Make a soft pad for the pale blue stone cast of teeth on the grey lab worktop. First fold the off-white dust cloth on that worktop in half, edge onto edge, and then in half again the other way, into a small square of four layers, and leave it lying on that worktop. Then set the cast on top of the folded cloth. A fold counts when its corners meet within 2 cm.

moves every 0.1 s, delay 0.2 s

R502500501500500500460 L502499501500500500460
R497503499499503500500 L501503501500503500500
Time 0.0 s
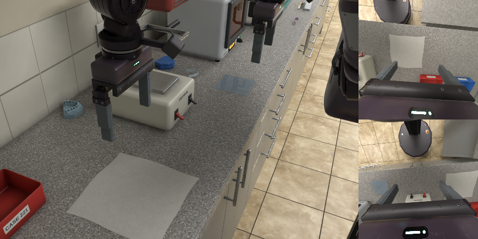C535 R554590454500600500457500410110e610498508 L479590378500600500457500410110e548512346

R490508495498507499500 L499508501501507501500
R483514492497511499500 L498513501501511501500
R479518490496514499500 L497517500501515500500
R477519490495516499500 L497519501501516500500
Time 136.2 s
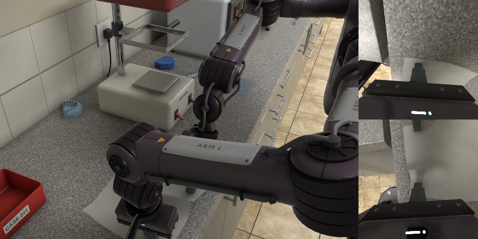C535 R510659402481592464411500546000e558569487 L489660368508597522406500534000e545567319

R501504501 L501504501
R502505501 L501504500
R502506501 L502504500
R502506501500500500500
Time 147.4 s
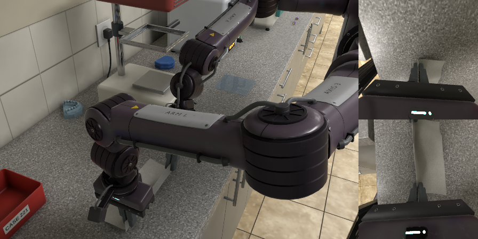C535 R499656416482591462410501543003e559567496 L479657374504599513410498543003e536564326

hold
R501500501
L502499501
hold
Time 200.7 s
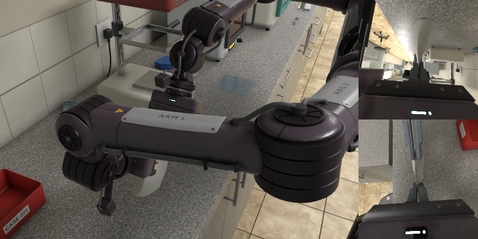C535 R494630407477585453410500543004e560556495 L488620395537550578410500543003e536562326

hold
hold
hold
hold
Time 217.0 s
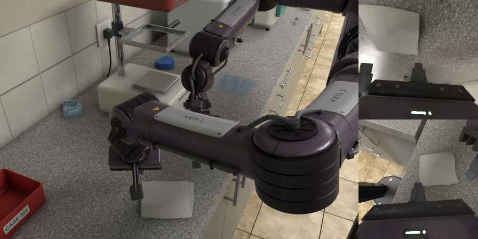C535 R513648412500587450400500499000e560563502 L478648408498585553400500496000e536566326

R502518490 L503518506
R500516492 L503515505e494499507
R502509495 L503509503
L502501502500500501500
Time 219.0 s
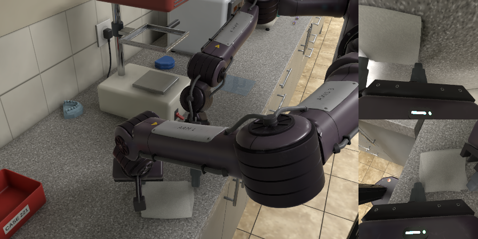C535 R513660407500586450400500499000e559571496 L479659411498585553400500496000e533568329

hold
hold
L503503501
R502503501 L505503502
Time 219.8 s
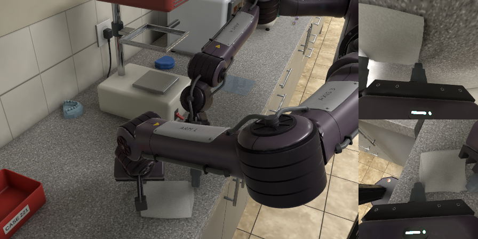C535 R513660407500586449400500499000e559571496 L480659412498585553400500496000e533568329

L507502503
hold
hold
hold
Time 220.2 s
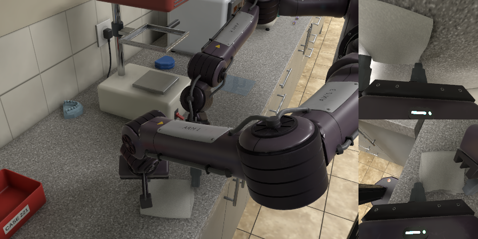C535 R513660407500586449400500499000e559571496 L482659414497585553400500496000e533568328

L503496500
L502491499
L497489497
L492491494500499499500
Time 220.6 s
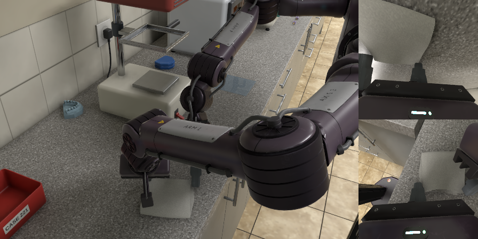C535 R513660407501586449400500499000e559571496 L482658413498585553400500496000e534568328

L489495492
L489497493500500500500
L494498496
hold
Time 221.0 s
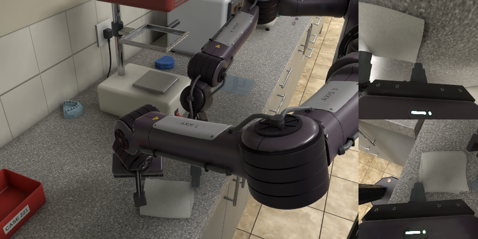C535 R513660407501586449400500499000e559571496 L478655410498585553400501495000e533567328

hold
L502504503
L502509506500500501500
L502509506
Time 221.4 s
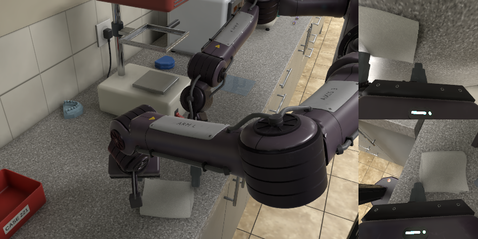C535 R513660407500586450400500499000e559571496 L477656410498585553400501496000e533567329

L503506505
L505503503
L507501501
L508499500
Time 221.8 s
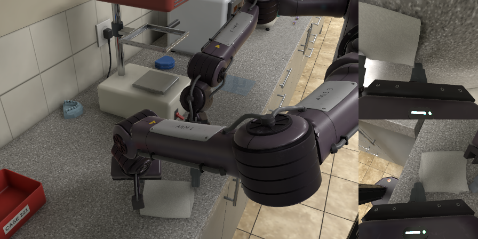C535 R513660407501586449400500499000e559571496 L478659412498585553400500496000e532568330

L508499500
L507499500
L507499500
hold
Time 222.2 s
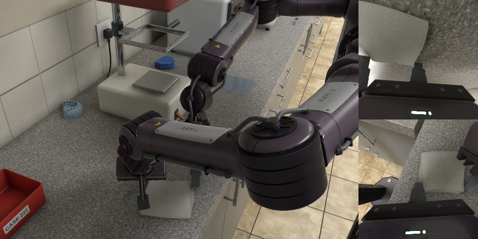C535 R513660407501586449400500499000e559571496 L481659412497585553400500495000e533568328

hold
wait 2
R503497501
R504492501
R504488500
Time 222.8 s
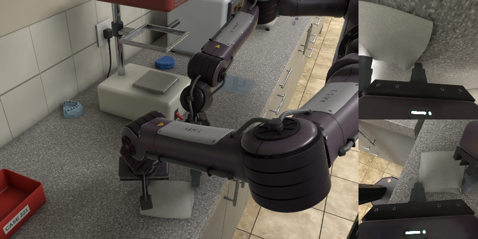C535 R513660407501586450400500499000e559570496 L482659412498585553400500496000e534568328

R504488500
R504493500
hold
hold
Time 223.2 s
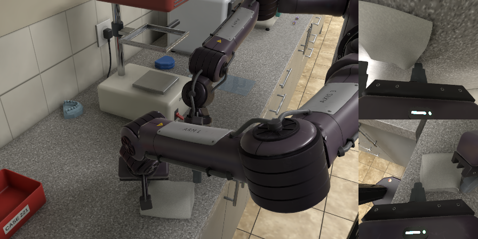C535 R514655407501586450400500499000e560568497 L482659412498585553400500496000e534568328

R501499504500501500500 L501495500
R502499506 L502490500
R502498507 L506491501
R502498507 L510496501499501500500
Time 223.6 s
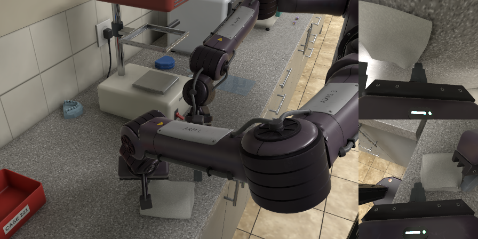C535 R514655408500587450400500500000e560568499 L482658412498585553400500495000e534568327

R502498507 L511499500
R502498507 L510500500500500500500
R501498506 L511500500
R502499505 L512500500
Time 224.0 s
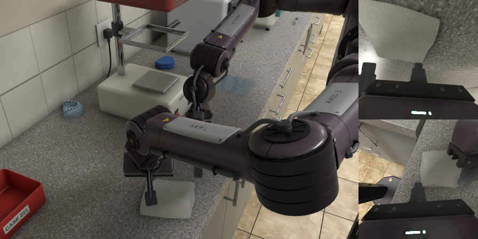C535 R514655411500587450400500500000e560567501 L486657412498585552400500496000e536568326

R502499506501500500500 L511500500
R502498506 L510501500
R501499504 L507500500
hold
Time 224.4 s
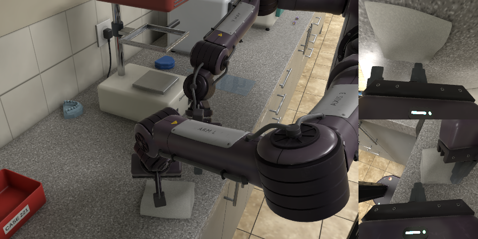C535 R515654414500587451400500500000e561566503 L490657412498585553400500496000e538568324

hold
hold
hold
R501498503 L507499501
R500498505 L513499501
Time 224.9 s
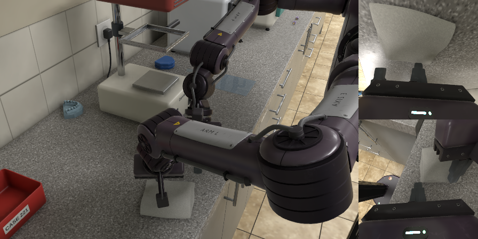C535 R514654414500587451400500500000e561567503 L490657412498585553400500496000e539568324

R500498506 L514500500
R500498506 L514500499
R500498506 L514500500
R500498506499500500500 L514499500
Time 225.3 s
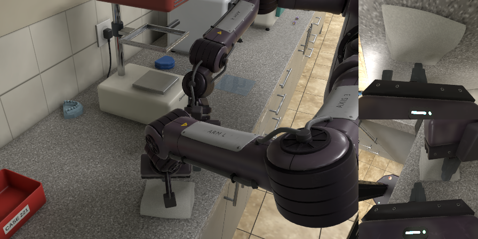C535 R514654416500587451400500500000e561566504 L496658412498585552400500496000e541568322

R500498505 L514499500
R500497505 L514499500
R499497505 L514499500
R499498505 L514498500
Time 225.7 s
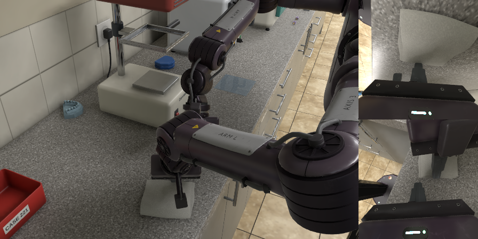C535 R513653418500586450400500500000e561566506 L501658412498585553400500496000e544568320

R500498505 L513495500
R500498505 L512490500
R500498505 L509486500
R500498505500499501500 L507485500
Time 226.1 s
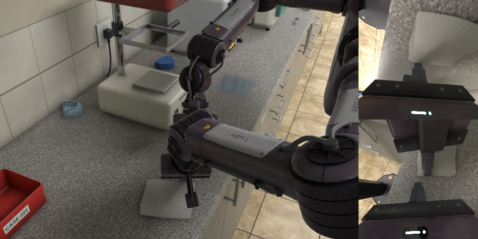C535 R512653420500586450400500500000e562565507 L507656411498585553400500496000e547567318

R500499504 L505490501
R501499502500500500500
hold
L501500500
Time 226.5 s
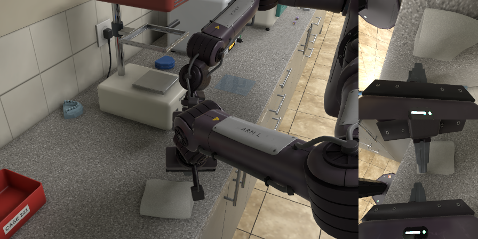C535 R512652422500587450400500499000e562565507 L508652411498585553400500496000e549567317

hold
hold
R505495511497503501500
R508491522494507502500
R513493528491510503500
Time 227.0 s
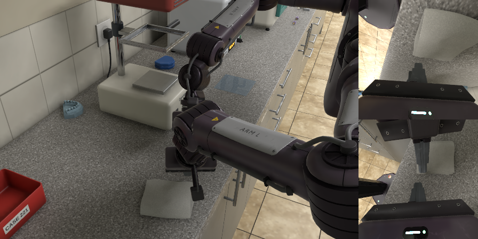C535 R512652422500586449400500500000e563565511 L508652411498585553400500496000e549567317

R518497528489512503500 L502499502500500501500
R520500527489512503500
R520501525489512503500 L501499499
R521502524489512503500
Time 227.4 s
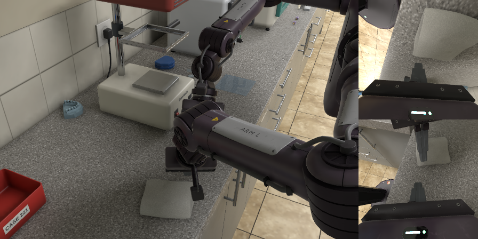C535 R518650434488578439401497516000e576570532 L508652412498585553400500496000e550567316

R521503524489513504500
R520502525489513504500
R521502525489512503500
R521502525489512503500
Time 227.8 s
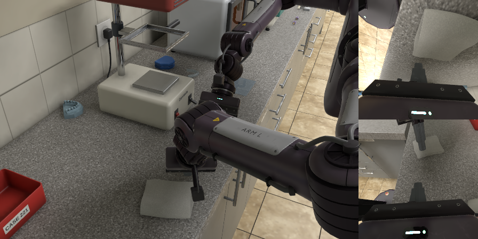C535 R526651445471566431407496536000e595578548 L508652411497585553400499496000e550567316

R519502523490512503500
R515502518492509503500
R511502513494506502500
R506501507496503501500
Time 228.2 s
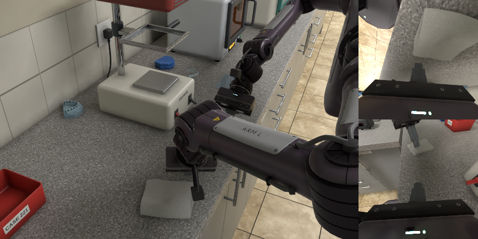C535 R534652455455554428415499552000e614583555 L508652412497585553400499496000e550567316

hold
hold
R501499500
L501499500500501500500
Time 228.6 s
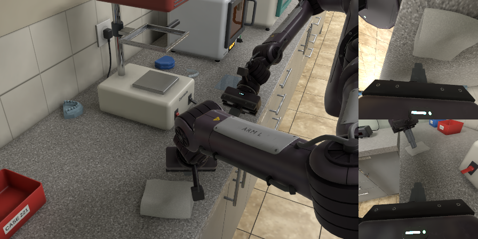C535 R536653458452550428417500556000e618583556 L508652411497585553400499496000e550567316

L498498501500505500500
L493496502499510501500
L489496502498514502500
L488495502498517502500
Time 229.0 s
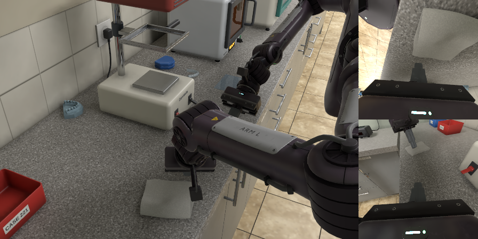C535 R536652458452550428417500555000e618583556 L507651411500585553400499501000e547567318

L487495502498518502500
L487495502498518502500e477496517
L487495502498519502500
L487495502497518503500
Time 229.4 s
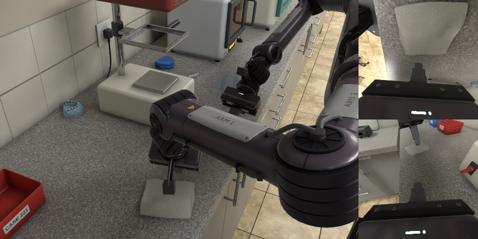C535 R536652458452550428417500555000e618583556 L501650412511587549404497527000e538566324

L488496502497518502500
L488497502498518502500
L488498502498518502500
L488499502497518502500
